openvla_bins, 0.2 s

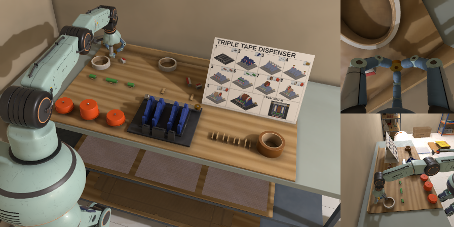R -295 -321 1775, 1 58 81, 7 -81 58, 22, tips 0 -21 132, 16 9 132, -16 9 132. Base. Camera 1035, 3 -72 -69

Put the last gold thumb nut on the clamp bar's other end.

129 124 119 128 128 128 14 128 128 128 128 128 128 127 127 129 128 128 128
